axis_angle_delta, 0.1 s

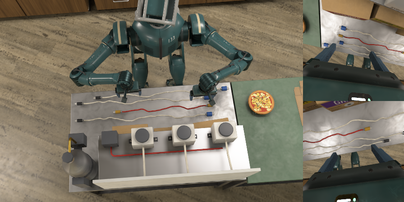R 369 -195 221, 0 0 -100, -1 -100 0, 104. L 444 186 268, 0 0 -100, 1 -100 0, 103. Base. Camera 1005 -98 1804, -35 1 -94, 10 100 -2

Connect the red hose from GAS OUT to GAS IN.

right position: 0.1 -0.4 -0.6; rotation: -0.18 -0.23 -0.96 3.7; gripper: 6.9
left position: 0.0 0.3 -0.7; rotation: 0.20 -0.24 0.95 3.5; gripper: 6.8
base: 0.0 0.0 0.0
